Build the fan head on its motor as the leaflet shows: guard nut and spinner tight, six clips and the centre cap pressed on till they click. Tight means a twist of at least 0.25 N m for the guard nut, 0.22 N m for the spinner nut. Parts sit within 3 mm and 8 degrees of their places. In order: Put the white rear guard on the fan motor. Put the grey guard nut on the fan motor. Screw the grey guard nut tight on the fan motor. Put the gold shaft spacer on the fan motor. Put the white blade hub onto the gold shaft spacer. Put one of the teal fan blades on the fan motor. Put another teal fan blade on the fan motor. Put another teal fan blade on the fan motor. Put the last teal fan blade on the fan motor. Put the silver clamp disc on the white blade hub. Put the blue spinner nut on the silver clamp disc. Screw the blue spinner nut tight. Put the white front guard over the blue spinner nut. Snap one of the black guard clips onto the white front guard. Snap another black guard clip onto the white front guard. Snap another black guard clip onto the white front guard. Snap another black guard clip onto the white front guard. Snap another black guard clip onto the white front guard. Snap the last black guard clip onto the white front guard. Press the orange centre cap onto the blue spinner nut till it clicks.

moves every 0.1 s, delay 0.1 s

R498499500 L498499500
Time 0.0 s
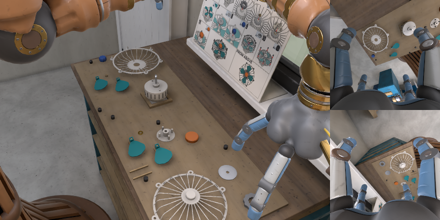C541 R557623343500600500429500571195t500390679i609500679m500609679r391500679e527554442 L477617540500600500571500429196t500610679i610500679m500390679r390500679e378525565

B499503495
B497510482
B494519466
B491527451
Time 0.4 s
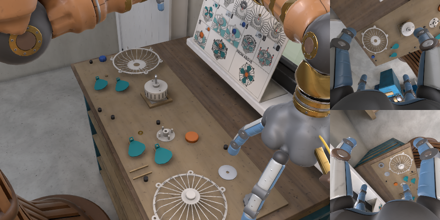C541 R552623338499600500432500573195t500390679i609500679m500609679r391500679e526554439 L480617538500600500568500427196t500610679i610500679m500390679r390500679e379525566

B490532441
B489535436
B489536436
B490533441
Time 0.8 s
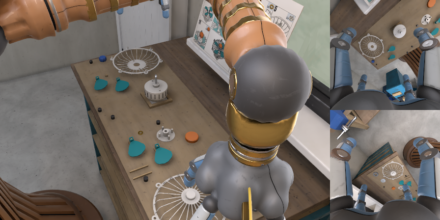C541 R522623315500600500446500584195t500390679i609500679m500609679r391500679e517553420 L488617525500600500554500416196t500610679i610500679m500390679r390500679e394525570

B492527451
B495519464
B497510481
L500500499
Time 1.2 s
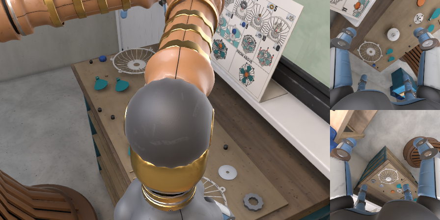C541 R499623302500600500458500591195t500390679i609500679m500609679r391500679e506554405 L493617515500600500542500409196t500610679i610500679m500390679r390500679e408525572

hold
hold
hold
hold
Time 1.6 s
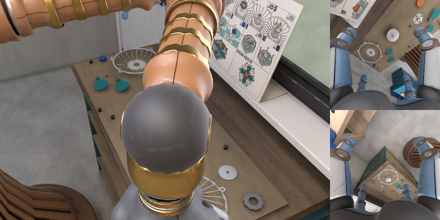C541 R499623301500600500458500591195t500390679i609500679m500609679r391500679e506554404 L494617514500600500542501409196t500610679i610500679m500390679r390500679e409525572

hold
hold
hold
hold
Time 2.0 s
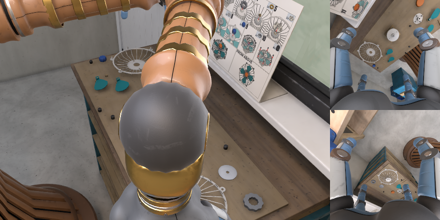C541 R499623302500600500458500591195t500390679i609500679m500609679r391500679e506554405 L493617514500600500542500409196t500610679i610500679m500390679r390500679e408525572

hold
R498498500
R498496501
R498494501e500497503 L498500501e504501500
R499492500e500494502 Le504498500
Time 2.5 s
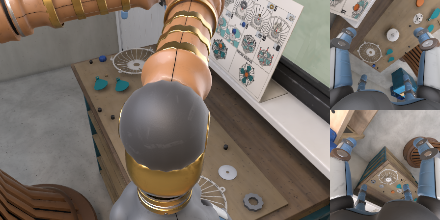C541 R499622302500600500458500591195t500390679i609500679m500609679r391500679e505553405 L493617514500600500542500409196t500610679i610500679m500390679r390500679e408525572

R499491500e500492502 Le505498500
R498489500e500491503 Le505498501
R498486501e499489503 Le505497501
R498485501e499487503 Le505496500
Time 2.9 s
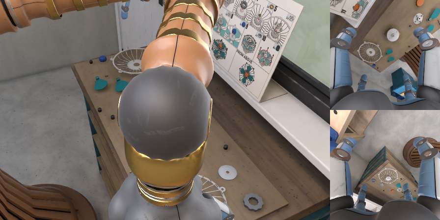C541 R499618302500600500458500591195t500390679i609500679m500609679r391500679e506549405 L493617514500600500542500409196t500610679i610500679m500390679r390500679e409523572

R498483501e499486503 L498500500e506495500
R499481500e500484502 Le506494501
R499480500e500483502 Le506494501
R498480500e500483502 Le506494501
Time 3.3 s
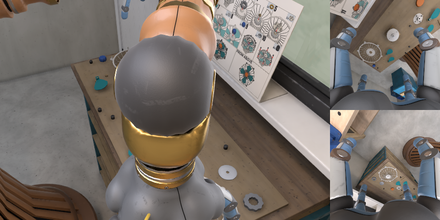C541 R499610302500600500458500591195t500390679i609500679m500609679r391500679e506542405 L494617514500600500542500409196t500610679i610500679m500390679r390500679e411520572

R498479501e499481503 Le506493501
R498478501e499480503 Le506493500
R498477500e499481503 Le506495500
R498476500e499482502 Le506495500
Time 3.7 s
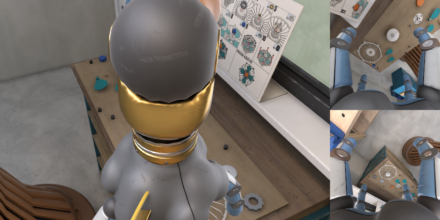C541 R499601302500600500458500591195t500390679i609500679m500609679r391500679e505533405 L493617514499600500542501409196t500610679i610500679m500390679r390500679e413515573

R499478501e500483503 Le506494500
R499480501e500482503 Le506494500
R498479500e500481502 Le506494500
R498478500e500480502 Le506493499
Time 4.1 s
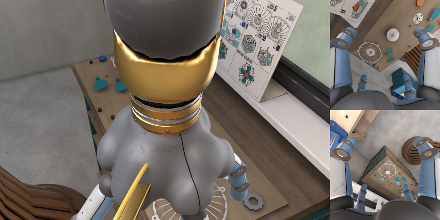C541 R499592302500600500458500591195t500390679i609500679m500609679r391500679e505524405 L493617514499600500542501409196t500610679i610500679m500390679r390500679e414512573

R498479500e499481503 Le506493499
R498481501e499483503 Le505494499
R498482501e499485503 Le505496499
R498482501e500486503 Le505496500
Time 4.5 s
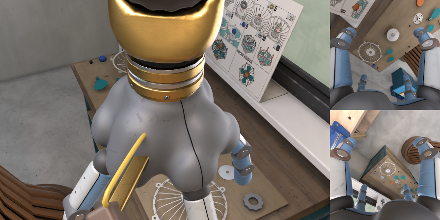C541 R499583302500600500458500591195t500390679i609500679m500609679r391500679e505515404 L493617514499600500542501409196t500610679i610500679m500390679r390500679e416508573

R498484500e500485503 Le505495499
R498487500e500487503 Le505495499
R498489500e500490503 L498499501e504498499
R499490501e499493503 Le503498499
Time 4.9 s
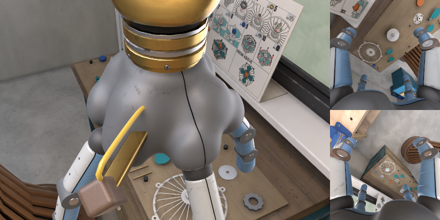C541 R499577302500600500458500591195t500390679i609500679m500609679r391500679e506508404 L493617514499600500542501409196t500610679i610500679m500390679r390500679e418505573

R499492501e499494504
R498494501e499496504
Re499499503
hold
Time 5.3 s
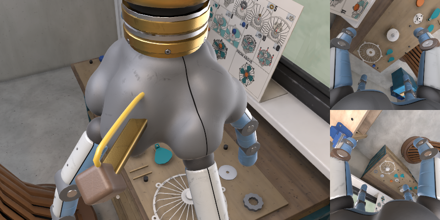C541 R499575302500600500458500591195t500390679i609500679m500609679r391500679e506505405 L493617514500600500542500409196t500610679i610500679m500390679r390500679e418503573

hold
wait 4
R498498500
R498498500500499500500
R498499499499499500500
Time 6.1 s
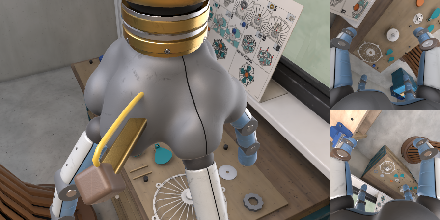C541 R499575302500600500458500591195t500390679i609500679m500609679r391500679e505505404 L493617514500600500542500409196t500610679i610500679m500390679r390500679e418503573

R498499499499499500500e500507505
R498498500499498501500e500508505
R499498499e500507504
R499499499499498500500e500508503
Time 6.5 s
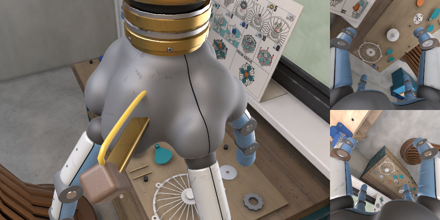C541 R499575301499600499456501590195t500390679i609500679m500609679r391500679e506507405 L493617514500600500542500409196t500610679i610500679m500390679r390500679e418503573

R498499498499497500500e500508504
R498499498498497501500e500509503
R497499498498497501500 L498499500
R498498498498497501500e499508504
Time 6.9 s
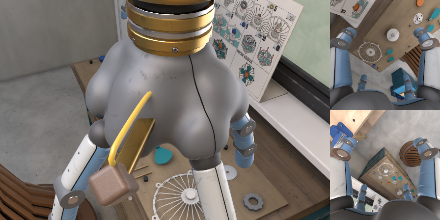C541 R499574300498600496452502588195t500390679i609500679m500609679r391500679e506510405 L493617514500600500542500409196t500610679i610500679m500390679r390500679e418503573

R498499498498497501500e499511503
R498498498498496501500e500514502
R498498497498496502500
R498499497498495502500e499512504
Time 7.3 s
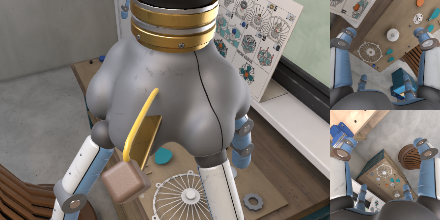C541 R499574299496600493447503585195t500390679i609500679m500609679r391500679e506513406 L493617514500600500542500409196t500610679i610500679m500390679r390500679e418503573

R499499497498495501500
R499497497497495502500e500514505
R498497497497494502500e499517504
R498500497498494502500
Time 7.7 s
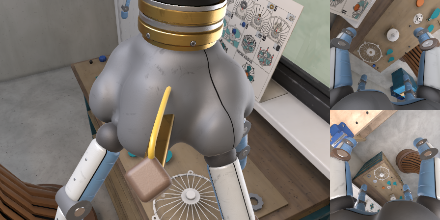C541 R499574297493599489441505580195t500390679i609500679m500609679r391500679e506518406 L493617514500600500542500409196t500610679i610500679m500390679r390500679e418503573

R499499497497494502500e498518505
R499497497497494503500
R499498497497493503500e498517503
R499499497497493503500e498520502
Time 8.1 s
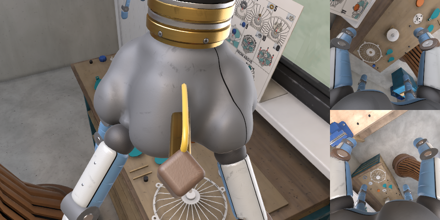C541 R499574295490598485433505574195t500390679i609500679m500609679r391500679e506524407 L493617514500600500542500409196t500610679i610500679m500390679r390500679e418503573

R499498498497493503500e497520503
R500498498497492503500e496521505
R500498497497492504500e496521504
R500499497497492504500e496521503
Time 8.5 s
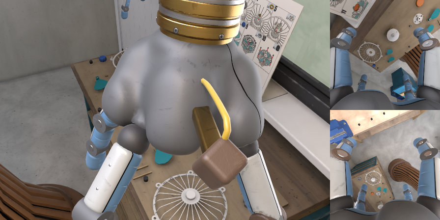C541 R499573294487597479424504565195t500390679i609500679m500609679r391500679e505533407 L493617514500600500542500409196t500610679i610500679m500390679r390500679e418503573

R501498498497491504500e495522505
R501498499497490504500e495521503
R501499499497490505500e494522503
R501499499497490505500e494522503
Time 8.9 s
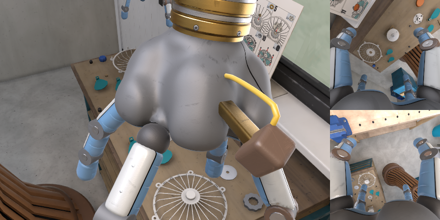C541 R500573292484595472416502554195t500390679i609500679m500609679r391500679e503541408 L493617514500600500542500409196t500610679i610500679m500390679r390500679e418503573

R502499499497490505500e493523503
R502499500497490506500e492525503
R502499500497490506500e492523502
R503500500497489506500e491524502
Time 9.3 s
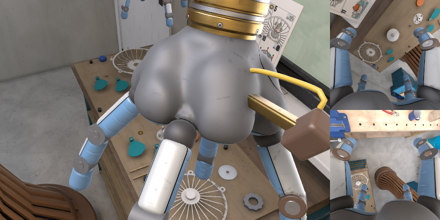C541 R502573292481592465408495540195t500390679i609500679m500609679r391500679e500551408 L493617514500600500542500409196t500610679i610500679m500390679r390500679e418503573

R503500501497489507500e490525501
R503501502497489508500e489526501
R503501502497488508500e489525501
R504502503497488508500e488525500
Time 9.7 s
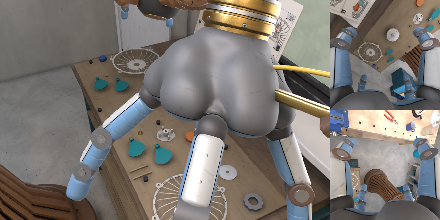C541 R504573292477588458404486523195t500390679i609500679m500609679r391500679e496562408 L493617514500600500542500409196t500610679i610500679m500390679r390500679e418503573

R504502504498488508500e487525500
R504503504498487509500e487525499
R504504504498487509500e486525499
R504505505498487510500e485525498
